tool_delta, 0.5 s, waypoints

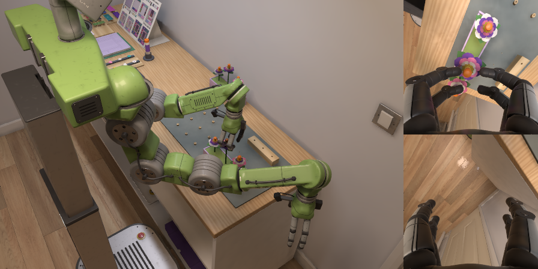R 312 1014 640, -1 100 0, 19 0 98, 126, tips 18 -74 147, 18 74 147, -18 74 147, -18 -74 147. L 120 995 989, 0 100 0, 52 0 86, 28, tips 19 21 130, 18 -23 131, -18 -21 130, -18 20 130. Base. Camera 1180, 0 69 72, 100 0 0

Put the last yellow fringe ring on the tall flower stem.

R500500500t500500500i500500500m500500500r500500500 L500495497500500500499t500501500i500501500m500498500r500502500 B500500500
